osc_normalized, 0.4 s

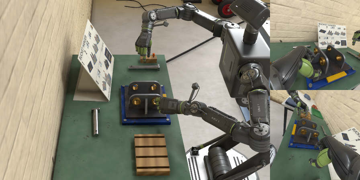R 494 -176 1000, -8 15 -99, 41 91 10, 28, tips 15 17 124, 15 77 126, 7 44 74, -10 40 66, -22 39 60. L 435 169 964, 18 -73 -66, -97 -2 -25, 31, tips 15 -15 124, 15 -79 125, 6 -44 74, -10 -40 66, -22 -39 59. Base. Camera 646 1501 2072, -4 -79 -61, -100 3 3

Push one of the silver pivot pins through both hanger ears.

[-0.030, -0.367, -0.271, -0.104, -0.115, 0.408, 0.42, 0.000, 0.000, 0.000, 0.000, 0.000, 0.000, 0.000, 0.000, 0.000, 0.000, 0.000, 0.000, 0.000, 0.000, 0.000, 0.000, 0.000, 0.000, 0.000, 0.000, 0.000, 0.35, 0.000, 0.000, 0.000, 0.000, 0.000, 0.000, 0.000, 0.000, 0.000, 0.000, 0.000, 0.000, 0.000, 0.000, 0.000, 0.000, 0.000, 0.000]
